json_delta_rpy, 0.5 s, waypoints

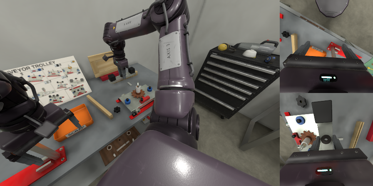R 465 -522 181, 0 0 -100, 92 -40 -1, 42. L 371 -62 222, 0 0 -100, 0 100 0, 110. Camera 94 -77 536, 34 -65 -68, -89 -46 0

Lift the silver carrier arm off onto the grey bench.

{"right": {"position": {"x": 66.3, "y": 0.3, "z": -45.1}, "rotation": {"roll": -0.1, "pitch": -0.3, "yaw": 0.0}, "grip": 0.29}, "left": {"position": {"x": -0.3, "y": 0.1, "z": 0.1}, "rotation": {"roll": -0.1, "pitch": 0.0, "yaw": 0.0}}}
